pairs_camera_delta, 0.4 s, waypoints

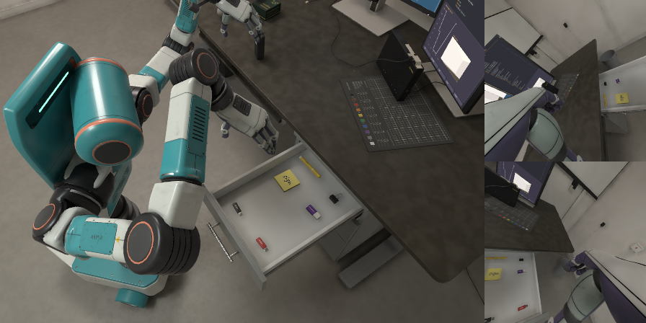R 17 -56 796, 1 56 83, 98 17 -13, 93, tips 15 -10 122, 21 103 119, 4 105 123, -13 105 119, -28 101 98. L -2 -401 1091, 14 46 88, -93 -24 28, 93, tips 15 10 122, 21 -103 119, 4 -105 123, -13 -106 119, -28 -102 98. Camera 1185, -1 -56 -83

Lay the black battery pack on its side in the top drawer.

R: position x=+0 y=+0 z=+0 rotation rx=+0.0 ry=+0.1 rz=+0.0 | L: position x=-26 y=-47 z=+120 rotation rx=+16.2 ry=+22.2 rz=+5.2
